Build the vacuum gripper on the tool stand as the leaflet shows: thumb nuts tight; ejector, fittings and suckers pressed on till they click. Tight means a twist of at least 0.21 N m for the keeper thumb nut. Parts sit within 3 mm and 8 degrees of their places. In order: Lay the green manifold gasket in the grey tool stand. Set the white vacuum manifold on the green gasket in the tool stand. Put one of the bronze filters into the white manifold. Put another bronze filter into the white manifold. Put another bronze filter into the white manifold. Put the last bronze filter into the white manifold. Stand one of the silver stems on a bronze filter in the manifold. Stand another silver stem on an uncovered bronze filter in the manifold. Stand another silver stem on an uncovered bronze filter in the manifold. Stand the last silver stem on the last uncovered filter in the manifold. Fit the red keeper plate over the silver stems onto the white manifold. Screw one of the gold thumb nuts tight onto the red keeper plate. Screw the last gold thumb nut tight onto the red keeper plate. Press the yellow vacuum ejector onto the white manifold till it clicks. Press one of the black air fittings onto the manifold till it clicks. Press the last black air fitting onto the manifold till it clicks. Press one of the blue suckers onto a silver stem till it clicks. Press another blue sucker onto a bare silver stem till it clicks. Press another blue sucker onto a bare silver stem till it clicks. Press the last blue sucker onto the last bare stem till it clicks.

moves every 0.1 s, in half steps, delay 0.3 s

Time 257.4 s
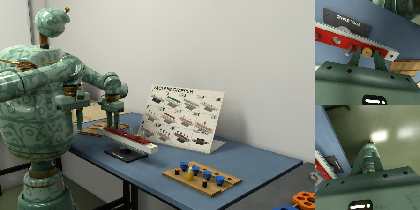C513 R427592548500600500429500429028e375548499 L447619647500600500425500567037e448587716

L497498501501398498500e514470509
L498498499501396498500
L500498500500396500500
L500498500500396500500e508470507
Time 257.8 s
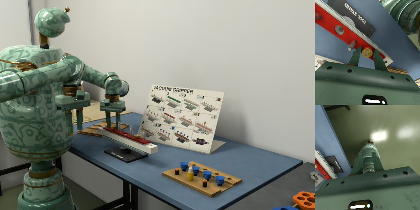C513 R427592548500600500429500429028e375548499 L447619647500600500404500528037e450584717

L500500500500396500500
L500500500501396498500
L500500500501396498500
L500498500500396500500e508474502
